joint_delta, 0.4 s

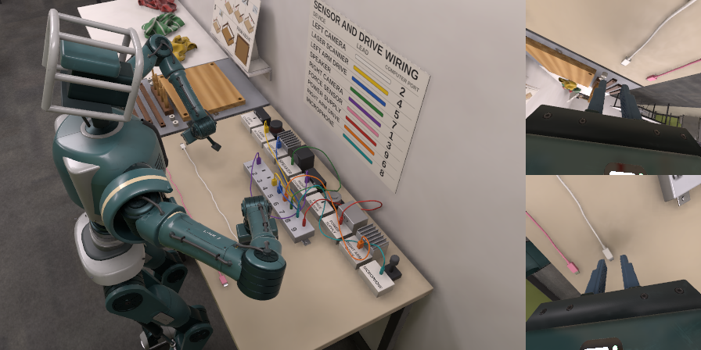R joints 97 63 -123 131 71 -63 -2, 332 -231 97, 7 6 -100, 96 -29 5, 25. L joints 100 42 -137 119 68 -99 6, 346 357 111, -2 74 -67, -97 -18 -17, 25. Torso joints 439. Base. Camera -12 -936 1167, 33 64 -70, 89 -46 0

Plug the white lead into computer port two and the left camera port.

R436471483454478492339500 L366448456437409464444500 T499
